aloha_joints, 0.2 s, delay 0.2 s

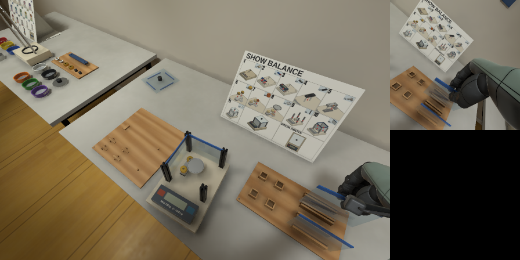R joints 10 20 88 20 -76 -32, 692 -27 223, 1 0 -100, 92 38 1, 0, tips 19 46 148, 30 62 150, 8 63 149, -14 52 68. Torso joints 786. Base. Camera 347 68 661, 34 50 -79, 80 -60 -3
[0.180, 0.350, 1.531, 0.343, -1.321, -0.563, 0.00, 0.019, 0.046, 0.148, 0.030, 0.062, 0.150, 0.008, 0.063, 0.149, -0.014, 0.052, 0.068, 0.786, 0.000, 0.000, 0.000]

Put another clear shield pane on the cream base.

[0.160, 0.338, 1.594, 0.450, -1.437, -0.717, 0.00, 0.021, 0.062, 0.142, 0.029, 0.054, 0.146, 0.007, 0.056, 0.145, -0.014, 0.052, 0.068, 0.786, 0.000, 0.000, 0.000]
